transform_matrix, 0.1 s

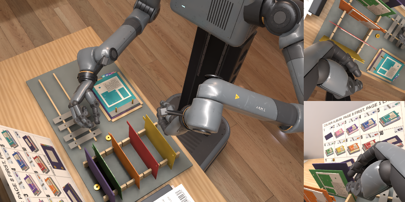R 553 -90 137, 25 84 -49, 97 -19 17, 8, tips 16 34 123, 25 59 125, 6 59 124, -13 40 66. L 432 85 257, -50 -79 -36, -34 -20 92, 5, tips 17 -36 124, 24 -58 124, 6 -58 124, -14 -58 121. Camera 903 357 1091, -47 -31 -83, -63 77 6
right matrix: -0.049 0.967 0.251 0.553 0.514 -0.191 0.836 -0.090 0.856 0.170 -0.487 0.137; gripper: 0.008; thumb: 0.016 0.034 0.123; index: 0.025 0.059 0.125; middle: 0.006 0.059 0.124; ring: -0.013 0.040 0.066
left matrix: 0.800 -0.338 -0.496 0.432 -0.576 -0.204 -0.791 0.085 0.166 0.919 -0.358 0.257; gripper: 0.005; thumb: 0.017 -0.036 0.124; index: 0.024 -0.058 0.124; middle: 0.006 -0.058 0.124; ring: -0.014 -0.058 0.121

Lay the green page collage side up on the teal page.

right matrix: 0.003 0.954 0.300 0.566 0.459 -0.268 0.847 -0.080 0.888 0.135 -0.439 0.131; gripper: 0.009; thumb: 0.016 0.034 0.124; index: 0.024 0.060 0.125; middle: 0.006 0.059 0.125
left thumb: 0.017 -0.036 0.123; index: 0.024 -0.057 0.124; middle: 0.006 -0.058 0.125
